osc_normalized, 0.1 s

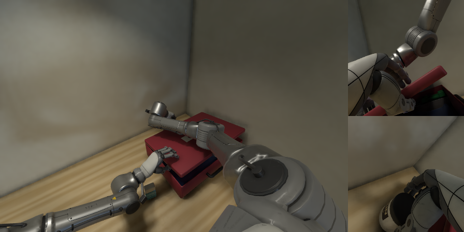R 743 -545 879, 1 -1 -100, 34 -94 1, 80, tips 11 3 134, 25 100 136, 7 98 135, -11 98 131. L 441 -339 969, -16 -86 -49, -13 51 -85, 32, tips 15 -27 134, 25 -75 135, 7 -75 135, -11 -75 131. Base. Head -41 36. Camera 123 -61 1526, 61 -54 -59, -66 -75 0

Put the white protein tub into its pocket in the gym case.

[0.000, 0.000, 0.000, 0.000, 0.000, 0.000, -0.41, 0.002, 0.014, 0.000, 0.000, -0.011, 0.000, 0.000, -0.011, 0.000, 0.000, -0.011, 0.000, 0.000, 0.000, 0.000, 0.000, 0.000, 0.000, 0.46, 0.000, 0.000, 0.000, 0.000, 0.000, 0.000, 0.000, 0.000, 0.000, 0.000, 0.000, 0.000, 0.000, 0.000, 0.000, 0.000, 0.000]
